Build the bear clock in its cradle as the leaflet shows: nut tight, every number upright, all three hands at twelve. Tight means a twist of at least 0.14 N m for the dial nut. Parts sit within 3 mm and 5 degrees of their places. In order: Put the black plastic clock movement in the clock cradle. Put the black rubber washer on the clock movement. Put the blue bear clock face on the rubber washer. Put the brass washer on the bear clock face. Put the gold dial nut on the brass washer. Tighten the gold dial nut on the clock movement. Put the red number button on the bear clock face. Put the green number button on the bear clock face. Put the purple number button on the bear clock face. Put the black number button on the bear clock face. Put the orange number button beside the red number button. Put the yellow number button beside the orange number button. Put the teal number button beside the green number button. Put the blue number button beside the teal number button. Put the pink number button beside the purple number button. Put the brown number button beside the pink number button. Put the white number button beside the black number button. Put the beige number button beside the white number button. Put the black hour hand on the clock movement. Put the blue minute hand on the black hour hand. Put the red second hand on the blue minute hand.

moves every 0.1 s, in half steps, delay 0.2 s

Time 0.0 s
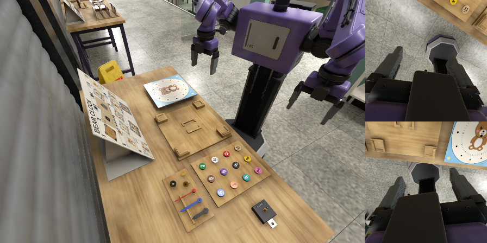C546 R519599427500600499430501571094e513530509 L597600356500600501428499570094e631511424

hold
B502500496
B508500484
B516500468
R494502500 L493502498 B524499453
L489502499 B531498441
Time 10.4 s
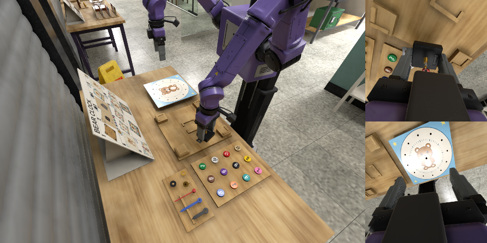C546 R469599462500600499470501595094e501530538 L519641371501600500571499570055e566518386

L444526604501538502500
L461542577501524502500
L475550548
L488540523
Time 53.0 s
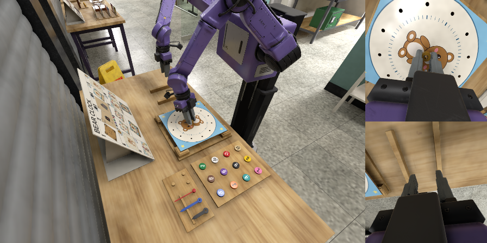C546 R473630467500600498454502589040e493540541 L506650394526594478436499423018e539530417

hold
hold
L502502499508498509500
L500502500517498520500
L500502500522500529500
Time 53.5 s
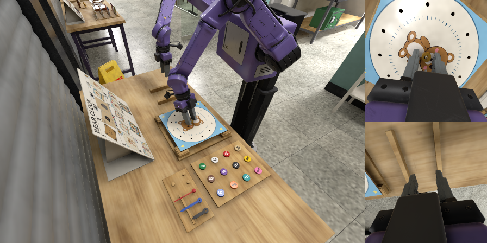C546 R473630467500600498454502589040e493540541 L506650394526594478436500423030e539530417

L500500500525500532500
L500498500525500532500
L498496501522500529500
L498498501517500520500
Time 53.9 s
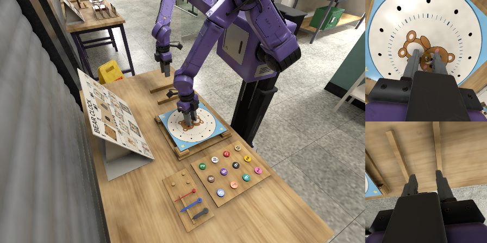C546 R473630467500600498454502589040e493540541 L506650394513599489436500423030e544526409

hold
hold
hold
hold
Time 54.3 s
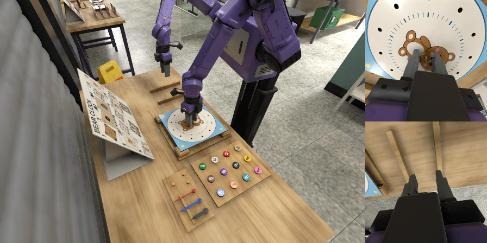C546 R473629467500600498454502589040e493540541 L506650394500600500436500423030e549523400

L501500502500500500485
hold
hold
hold
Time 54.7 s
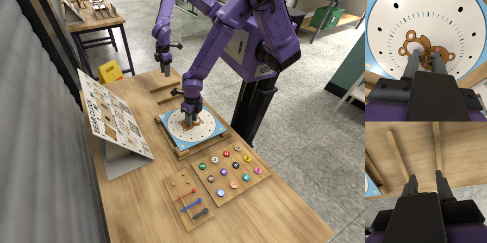C546 R473630467500600498454502589040e493540541 L506650394499600500436500423027e549523400

L500500500500522500500
L500500500500564500495e507504468
L500500500500602500500
L500500500500624500500
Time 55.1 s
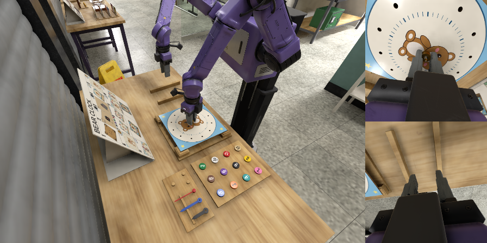C546 R473630467500600498454502589040e493540541 L506650394499600500434500424018e549523399

L500500500500630500500e517514435
L500500500501630502500
L500500500503630500500
L500500500503630500500
